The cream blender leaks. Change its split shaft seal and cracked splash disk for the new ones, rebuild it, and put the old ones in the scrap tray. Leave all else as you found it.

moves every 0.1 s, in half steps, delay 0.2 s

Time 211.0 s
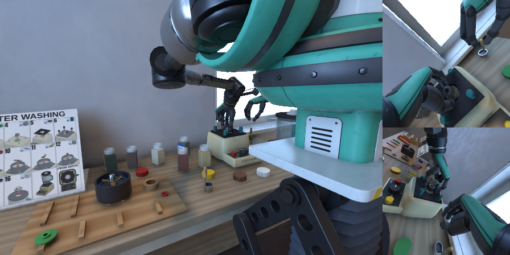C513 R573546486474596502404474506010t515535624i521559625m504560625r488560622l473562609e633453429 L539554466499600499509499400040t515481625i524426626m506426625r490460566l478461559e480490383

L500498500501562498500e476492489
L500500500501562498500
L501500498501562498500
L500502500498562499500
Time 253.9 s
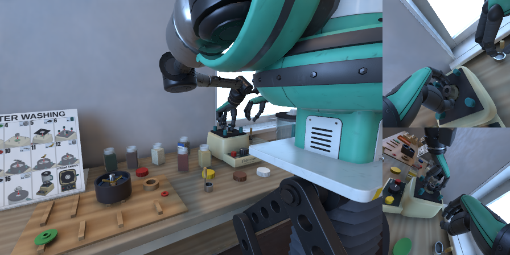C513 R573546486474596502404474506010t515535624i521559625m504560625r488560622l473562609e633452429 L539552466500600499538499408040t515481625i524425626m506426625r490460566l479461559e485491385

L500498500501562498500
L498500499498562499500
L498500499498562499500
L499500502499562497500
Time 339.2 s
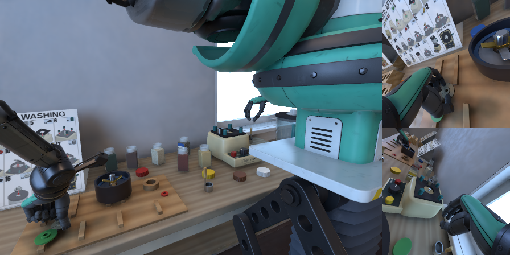C513 R573546486474596502404474506010t515535624i521559625m504560625r488560622l473562609e633452429 L412584350500600500581500442013t517473606i517433607m506457574r490460566l479461559e449475278

L500492500e498490503
L501494498e498494499
L499486502
R500500500 L500488500
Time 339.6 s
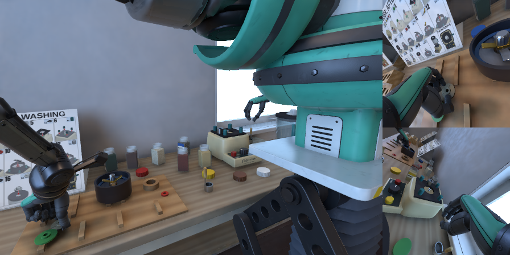C513 R573546486474597501404474506010t515535624i521559625m504560625r488560622l473562609e633452429 L412583350500600499581500442013t517473606i517433607m506457574r490460566l479461559e448474278

L500480500
L501478498
L502478494500504500500
L502482489501510498500
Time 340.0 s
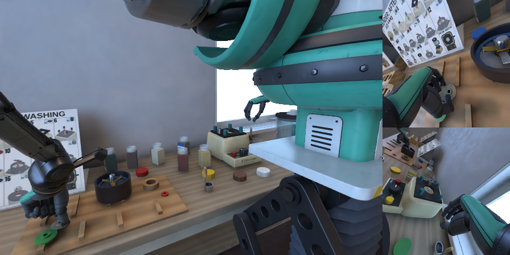C513 R573546486474596502404474506010t515535624i521559625m504560625r488560622l473562609e633452429 L412580350499600500581500442013t517473606i517433607m506457574r490460566l479461559e449472276

L501488484501518498500
L500492483500526500500
L499496480500530500500
L500498478500530500500
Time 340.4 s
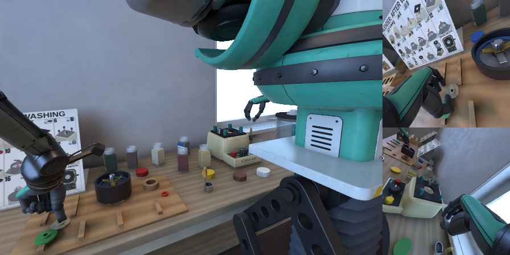C513 R573546486474596502404474506010t515535624i521559625m504560625r488560622l473562609e633452429 L412577347500600500576500435013t517473606i517433607m506457574r490460566l479461559e452470273

L500498476501528498500
L501498474501528498500
L503498475500530500500
L501500477500528500500
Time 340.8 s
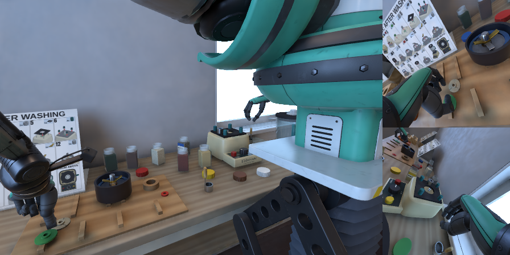C513 R573546486474596502404474506010t515535624i521559625m504560625r488560622l473562609e633452429 L412576343500600500561500421013t517473606i517433607m506457574r490460566l479461559e452465273

L501504481501524498500
L500508486501518498500
L501510491
L502512494
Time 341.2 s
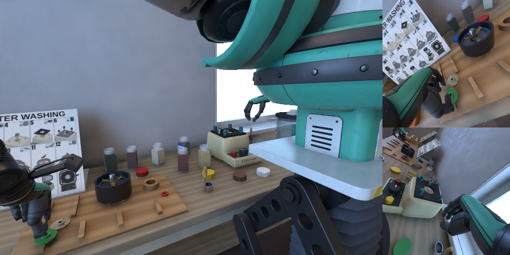C513 R573546486474596502404474506010t515535624i521559625m504560625r488560622l473562609e633452429 L412577338500600500545500411013t517473606i517433607m506457574r490460566l479461559e451461275

L501512498
L500510500
hold
L500502500
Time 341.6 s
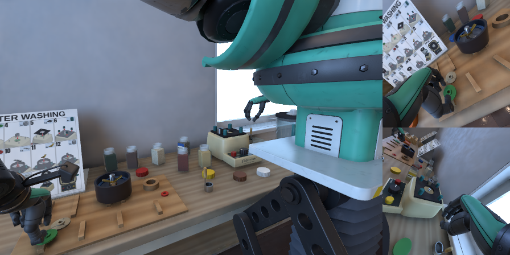C513 R573546486474596502404474506010t515535624i521559625m504560625r488560622l473562609e633452429 L412579337501600501543500410013t517473606i517433607m506457574r490460566l479461559e450463275

hold
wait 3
L498500499
hold
L499502497
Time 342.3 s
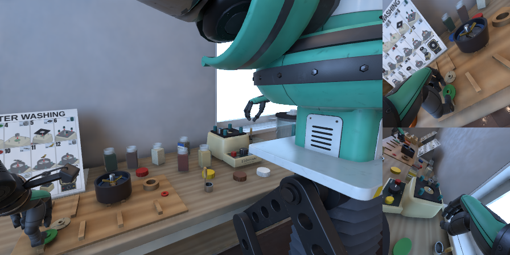C513 R573546486474596502404474506010t515535624i521559625m504560625r488560622l473562609e633452429 L412580337501600500543500410013t517473606i517433607m506457574r490460566l479461559e450464275

L499502497
L499502497
L499502497
L499504497
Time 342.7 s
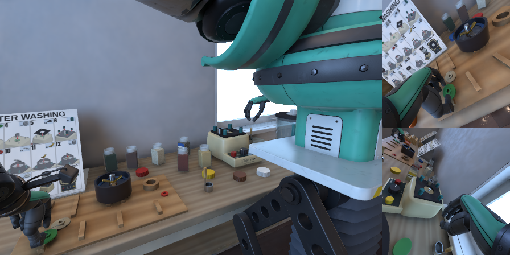C513 R573546486474596502404474506010t515535624i521559625m504560625r488560622l473562609e633452429 L412580337501600501543500410013t517473606i517433607m506457574r490460566l479461559e450464275

L498504499
hold
L500502500
L500504500
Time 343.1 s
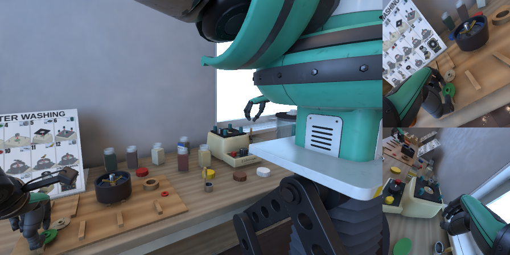C513 R573546486474596502404474506010t515535624i521559625m504560625r488560622l473562609e633452429 L412581337501600501543500410013t517473606i517433607m506457574r490460566l479461559e450465275

L500504500
L500504500
L500504500
hold
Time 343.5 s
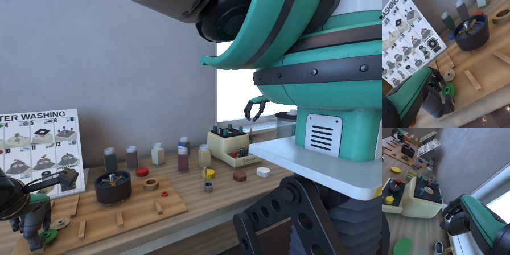C513 R573546486474596502404474506010t515535624i521559625m504560625r488560622l473562609e633452429 L412582337501600500543500410013t517473606i517433607m506457574r490460566l479461559e450466275

L500504500
L500504500
L500500500i500500501
hold
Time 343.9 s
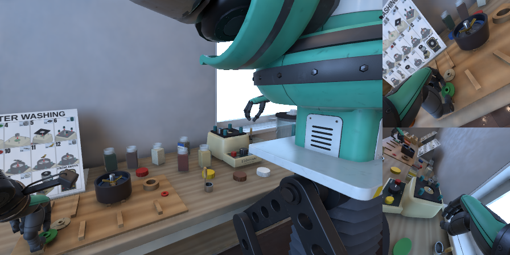C513 R573546486474596502404474506010t515535624i521559625m504560625r488560622l473562609e633452429 L412582337501600501543500410013t517473606i517433607m506457574r490460566l479461559e450466275

hold
hold
hold
Li500499501
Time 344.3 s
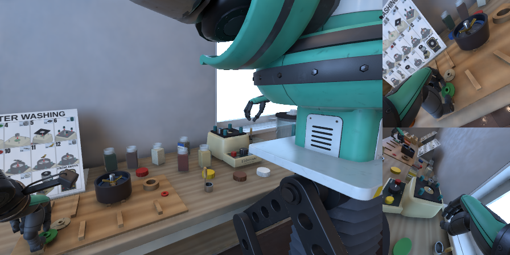C513 R573546486474596502404474506010t515535624i521559625m504560625r488560622l473562609e633452429 L412582337501600501543500410013t517473606i517434607m506457574r490460566l479461559e450466275

hold
hold
Lt500499500i499500501
Lt500495500i500505500
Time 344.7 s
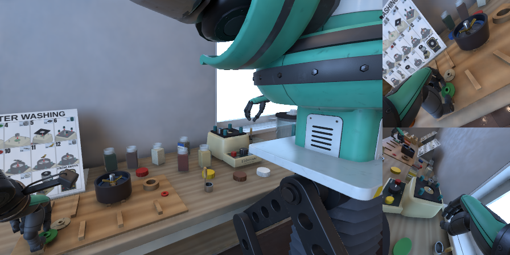C513 R573546486474596502404474506010t515535624i521559625m504560625r488560622l473562609e633452429 L412582337501600501543500410013t517473606i518433608m506457574r490460566l479461559e450466275

hold
Li500505500
L500500500t500502500i500505500
Lt500503500
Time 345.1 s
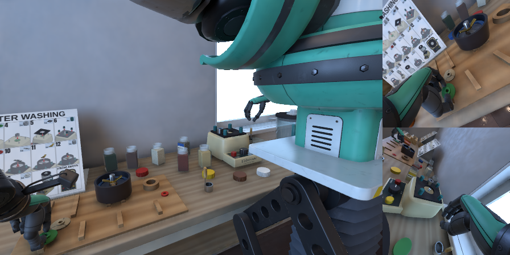C513 R573546486474596502404474506010t515535624i521559625m504560625r488560622l473562609e633452429 L412582337501600501543500410007t517469606i518438607m506457574r490460566l479461559e450466275

Li500505500
L500502500i500505500
hold
Lt500497499i500500499
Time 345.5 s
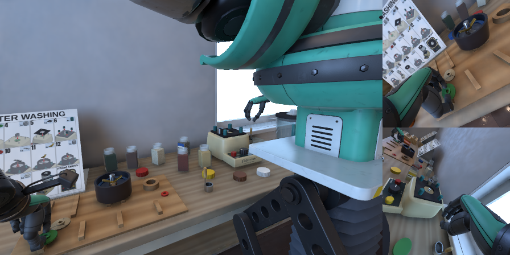C513 R573546486474596502404474506010t515535624i521559625m504560625r488560622l473562609e633452429 L412582337501600500543500410007t517472606i518443608m506457574r490460566l479461559e450466275

Lt501495498i501501498m500500497r500499498l500500498
Lr500500497l501500497
Lt500497499i500504499m500500497r500500497
Li500505499m500500497r500500497l501499497
